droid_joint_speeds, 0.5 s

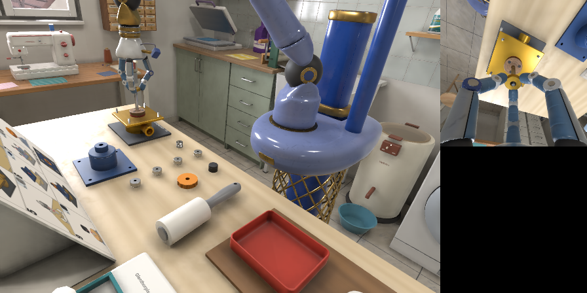R joints 40 32 -3 82 2 66 -36, 449 -348 155, 0 0 -100, 99 -12 0, 24, tips 0 -21 146, 17 10 146, -17 9 146. Torso joints 558. Base. Camera 801 448 410, -60 -64 -48, -75 65 6

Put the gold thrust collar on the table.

[0.00, -0.02, 0.00, -0.04, 0.00, 0.07, 0.00, 0.93, 0.000, 0.000, 0.000, 0.001, -0.002, 0.000, 0.001, 0.002, -0.002, 0.000, 0.000, 0.000, 0.000]
